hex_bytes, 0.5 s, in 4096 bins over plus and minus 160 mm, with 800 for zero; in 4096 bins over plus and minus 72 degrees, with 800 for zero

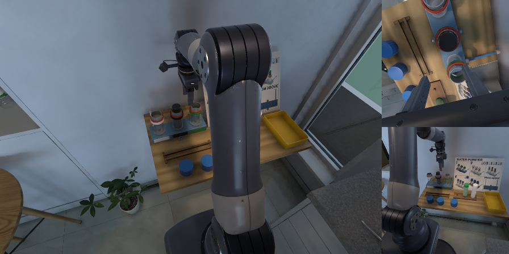R -11 495 577, 0 100 0, -29 0 96, 58. Base. Head -17 50. Camera 719, 0 76 65, 100 0 0

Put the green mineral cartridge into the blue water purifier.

36F60785080080080078D800800800800800
